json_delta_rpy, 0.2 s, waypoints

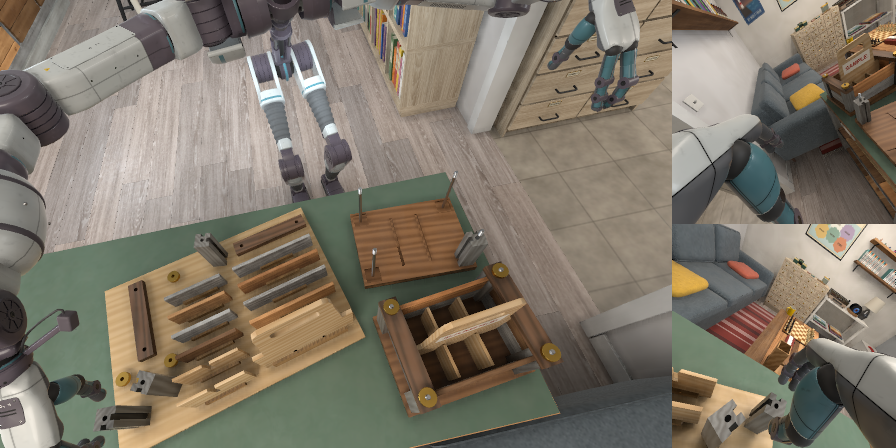R 941 -605 900, -1 0 -100, 98 -17 -1, 53, tips 22 21 153, 34 95 155, 9 95 155. L 680 499 1045, 0 1 -100, -100 -1 0, 119, tips 21 14 152, 30 -130 154, 6 -130 154. Camera 1088 -155 1523, -49 11 -86, 34 94 -7

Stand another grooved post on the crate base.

{"right": {"position": {"x": -0.9, "y": 0.0, "z": 0.7}, "thumb": {"thumb_x": 0.0, "thumb_y": -0.2, "thumb_z": 0.0}, "index": {"index_x": 0.0, "index_y": -0.3, "index_z": 0.0}, "middle": {"middle_x": 0.0, "middle_y": 0.1, "middle_z": 0.0}}, "left": {"position": {"x": -1.2, "y": 0.3, "z": 0.6}}}
